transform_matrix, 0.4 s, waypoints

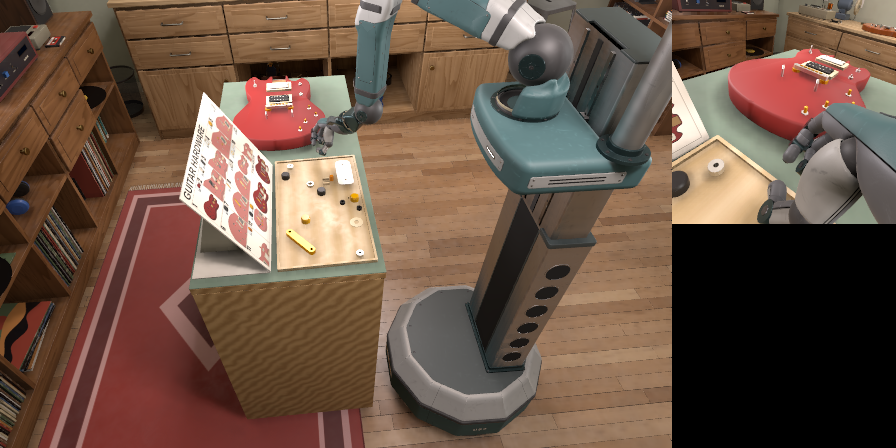R 509 -293 918, 49 17 -85, 31 -95 -1, 13, tips 17 27 107, 18 66 108, 6 44 74. Base. Camera 498 804 1728, -3 -69 -72, -100 6 -2
matrix: 0.813 0.313 0.491 0.509 0.262 -0.950 0.171 -0.293 0.520 -0.011 -0.854 0.918; gripper: 0.013; thumb: 0.017 0.027 0.107; index: 0.018 0.066 0.108; middle: 0.006 0.044 0.074
base: 0.000 0.000 0.000

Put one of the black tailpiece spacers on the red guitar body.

matrix: 0.745 0.538 0.394 0.451 0.475 -0.843 0.252 -0.152 0.467 0.000 -0.884 0.900; gripper: 0.011; thumb: 0.017 0.028 0.107; middle: 0.006 0.044 0.075
